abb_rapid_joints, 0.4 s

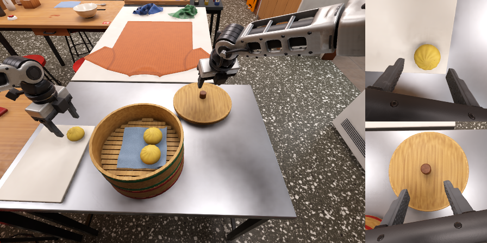R joints 98 16 -121 72 -93 46 47, 615 -75 940, 43 11 -90, 25 -97 1, 60. L joints 79 60 -100 77 89 -70 -83, 476 404 864, -1 0 -100, 98 -19 0, 73. Torso joints 454. Base. Head 2 50. Camera 117 3 1322, 64 2 -77, 3 -100 0
T_ROB_R: MoveAbsJ [98.4,15.8,-121.1,71.6,-93.0,46.1,47.1], vmax, fine, tool0;
T_ROB_R: g_MoveTo 60.2;
T_ROB_L: MoveAbsJ [78.9,59.7,-99.7,77.0,89.1,-70.2,-83.1], vmax, fine, tool0;
T_ROB_L: g_MoveTo 73.3;
Set_torso [453.6];
Set_base [0.0,0.0,0.0];
Set_head [2.0,50.1];

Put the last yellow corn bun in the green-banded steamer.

T_ROB_L: MoveAbsJ [77.9,59.2,-99.7,76.4,88.8,-69.1,-83.1], vmax, fine, tool0;
Set_base [0.2,0.1,0.0];
